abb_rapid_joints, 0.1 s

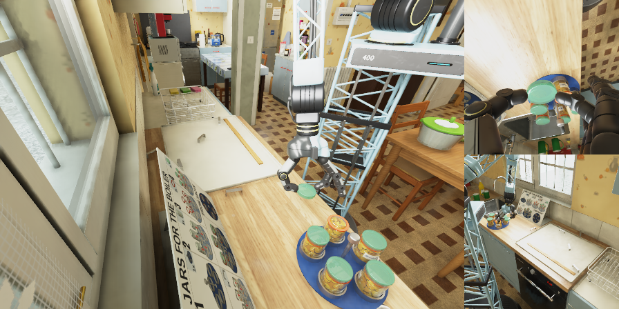R joints 41 58 20 122 -36 -3 -111, 587 -138 135, 23 23 -95, -44 89 11, 48, tips 0 -37 160, 30 95 176, 0 35 162, -30 95 176. Torso joints 874. Camera 1113 -154 589, -75 -34 -57, -43 90 2
MoveAbsJ [41.1,57.6,19.6,121.6,-35.5,-3.0,-111.0], vmax, fine, tool0;
g_MoveTo 48.3;
Set_thumb [0.0,-36.9,159.7];
Set_index [30.3,94.8,176.1];
Set_middle [0.0,34.7,161.9];
Set_ring [-30.3,95.2,176.1];
Set_torso [873.8];

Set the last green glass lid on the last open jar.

MoveAbsJ [34.1,57.8,19.5,120.7,-35.1,-2.9,-109.6], vmax, fine, tool0;
g_MoveTo 33.5;
Set_thumb [0.0,-32.4,158.5];
Set_middle [0.0,26.7,158.9];
Set_ring [-30.3,94.9,176.2];
